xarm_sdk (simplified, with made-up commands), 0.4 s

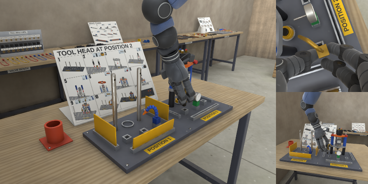R 744 -246 897, 7 -43 -90, -97 18 -16, 7, tips 0 -17 176, 15 18 179, -15 8 176. Base. Camera 180 291 1213, 80 -48 -36, -51 -86 0
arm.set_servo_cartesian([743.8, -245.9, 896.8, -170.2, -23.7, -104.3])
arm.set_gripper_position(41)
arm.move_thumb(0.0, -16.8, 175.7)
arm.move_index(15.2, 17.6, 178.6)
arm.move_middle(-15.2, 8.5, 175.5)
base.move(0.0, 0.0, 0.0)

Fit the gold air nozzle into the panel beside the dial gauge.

arm.set_servo_cartesian([755.3, -262.7, 879.5, -169.6, -23.7, -104.3])
arm.set_gripper_position(0)
arm.move_thumb(0.0, -10.2, 173.3)
arm.move_index(15.2, 5.6, 173.6)
arm.move_middle(-15.2, 8.6, 175.4)
base.move(0.1, 0.0, 0.0)
